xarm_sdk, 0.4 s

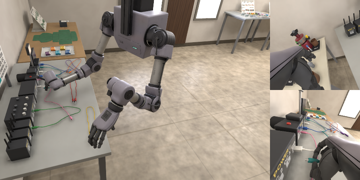R 457 -497 41, 29 -27 -92, -68 -73 0, 1, tips 15 34 108, 22 54 109, 5 45 62, -12 43 56, -28 40 51. L 522 322 262, 0 0 -100, -100 0 0, 96, tips 15 12 123, 26 -106 124, 5 -106 125, -16 -106 122, -40 -102 103. Base. Camera 837 792 897, -60 -56 -57, -71 70 6
right.set_servo_cartesian([456.9, -496.6, 40.5, -179.9, -23.7, -43.3])
right.set_gripper_position(6)
right.move_thumb(15.4, 34.0, 108.2)
right.move_index(21.5, 54.3, 109.4)
right.move_middle(5.0, 45.0, 62.4)
right.move_ring(-11.8, 42.8, 56.0)
right.move_little(-27.7, 40.2, 51.2)
left.set_servo_cartesian([521.8, 321.5, 262.1, -180.0, 0.1, -90.0])
left.set_gripper_position(850)
left.move_thumb(15.1, 12.0, 123.1)
left.move_index(25.9, -105.5, 124.4)
left.move_middle(5.0, -106.3, 125.3)
left.move_ring(-16.1, -106.3, 121.7)
left.move_little(-39.7, -102.1, 103.1)
base.move(0.0, 0.0, 0.0)

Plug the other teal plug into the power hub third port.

right.set_servo_cartesian([473.2, -504.7, 29.4, -180.3, -23.6, -45.0])
right.set_gripper_position(0)
right.move_thumb(18.5, 44.0, 103.2)
right.move_index(20.5, 46.1, 104.9)
right.move_middle(5.0, 45.3, 63.2)
right.move_ring(-11.6, 42.7, 56.7)
right.move_little(-27.4, 39.7, 51.7)
left.set_servo_cartesian([521.7, 321.5, 262.1, -180.0, 0.0, -90.0])
left.move_thumb(15.0, 12.0, 123.1)
left.move_index(25.9, -105.4, 124.4)
left.move_middle(5.0, -106.2, 125.3)
left.move_little(-39.7, -102.0, 103.2)
base.move(-0.1, -0.1, 0.0)
